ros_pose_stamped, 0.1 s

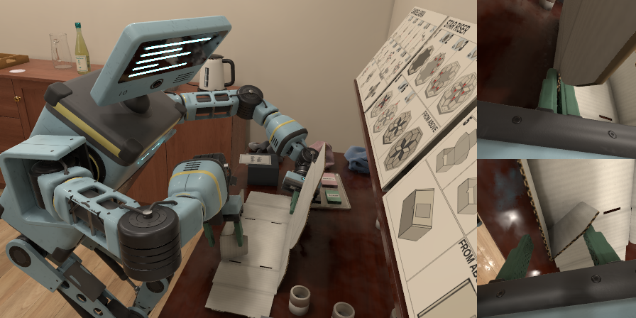R 427 -107 59, 21 0 -98, 98 1 21, 66. L 586 89 57, -9 -93 -36, -97 0 24, 2. Base. Camera 609 -874 669, -18 88 -43, 98 22 4
right_pose: {position: {x: 0.4266, y: -0.1074, z: 0.0591}, orientation: {x: 0.700, y: 0.706, z: 0.075, w: 0.073}}
right_gripper: {position: 0.0660}
left_pose: {position: {x: 0.5861, y: 0.0885, z: 0.0569}, orientation: {x: 0.629, y: -0.532, z: 0.323, w: 0.466}}
left_gripper: {position: 0.0025}
base: {forward: 0.0000, left: 0.0000, turn_left: 0.000}

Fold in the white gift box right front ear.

right_pose: {position: {x: 0.4265, y: -0.1010, z: 0.0591}, orientation: {x: 0.700, y: 0.707, z: 0.075, w: 0.073}}
left_pose: {position: {x: 0.5856, y: 0.0879, z: 0.0549}, orientation: {x: 0.629, y: -0.532, z: 0.324, w: 0.465}}
left_gripper: {position: 0.0000}
base: {forward: -0.0002, left: 0.0000, turn_left: 0.000}
